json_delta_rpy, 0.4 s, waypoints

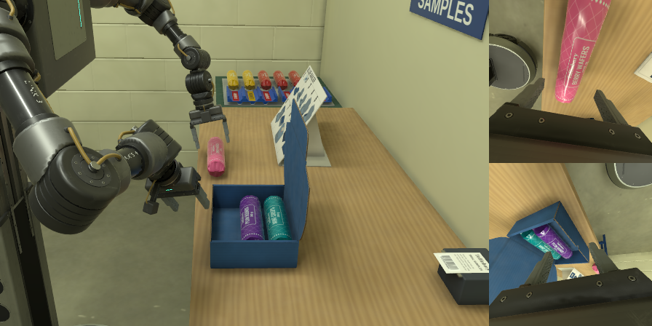R 406 -112 172, 32 46 -83, -94 22 -24, 70. L 422 444 97, 23 -20 -95, 97 7 22, 95. Base. Camera 528 -1108 757, 0 90 -43, 100 1 3

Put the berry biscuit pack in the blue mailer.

{"right": {"position": {"x": 0.1, "y": 0.3, "z": -0.1}, "rotation": {"roll": 0.0, "pitch": 0.0, "yaw": -0.5}}, "left": {"position": {"x": 8.4, "y": 32.0, "z": -62.2}, "rotation": {"roll": -2.9, "pitch": 1.3, "yaw": -0.4}}}
